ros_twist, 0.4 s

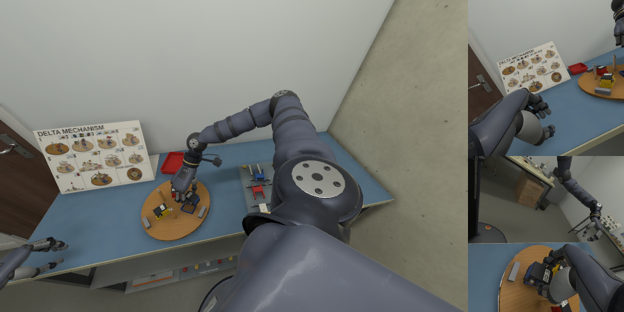R 422 -231 108, 1 2 -100, -5 100 2, 27, tips 15 26 124, 24 68 125, 6 68 125, -10 43 56, -22 42 51. L 613 143 100, -1 -47 -88, -68 65 -34, 20, tips 15 -30 124, 21 -64 126, 4 -64 125, -12 -65 122, -27 -67 110. Base. Head -55 46. Camera 96 -67 663, 40 -57 -72, -82 -57 0

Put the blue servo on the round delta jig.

right_twist: {linear: {x: 0.043, y: 0.050, z: -0.067}, angular: {x: 0.01, y: -0.01, z: 0.41}}
right_gripper: {position: 0.012}
right_thumb: {thumb_x: 0.000, thumb_y: 0.000, thumb_z: 0.000}
right_index: {index_x: 0.000, index_y: 0.000, index_z: 0.000}
right_middle: {middle_x: 0.000, middle_y: 0.000, middle_z: 0.000}
right_ring: {ring_x: 0.000, ring_y: 0.000, ring_z: 0.000}
right_little: {little_x: 0.000, little_y: 0.000, little_z: 0.000}
left_twist: {linear: {x: 0.000, y: 0.000, z: 0.000}, angular: {x: 0.00, y: 0.00, z: 0.00}}
left_gripper: {position: 0.019}
left_thumb: {thumb_x: 0.000, thumb_y: 0.000, thumb_z: 0.000}
left_index: {index_x: 0.000, index_y: 0.000, index_z: 0.000}
left_middle: {middle_x: 0.000, middle_y: 0.000, middle_z: 0.000}
left_ring: {ring_x: 0.000, ring_y: 0.000, ring_z: 0.000}
left_little: {little_x: 0.000, little_y: 0.000, little_z: 0.000}
cmd_vel: {linear: {x: 0.000, y: 0.000}, angular: {z: 0.000}}
head: {pan: 0.00, tilt: 0.00}
